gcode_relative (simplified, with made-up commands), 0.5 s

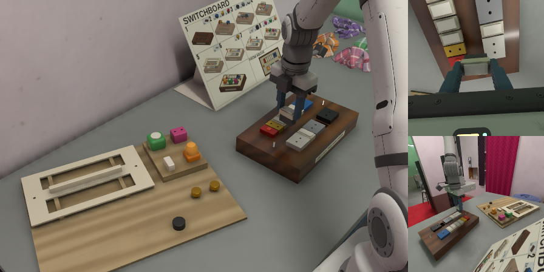R 512 -301 139, 0 0 -100, -100 -1 0, 44. Base. Camera -36 465 788, 59 -51 -62, -66 -75 -1

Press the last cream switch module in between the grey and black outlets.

G91 G1 X-23.1 Y-100.7 Z-8.4 A0.3 B-0.3 C6.0 S32.0
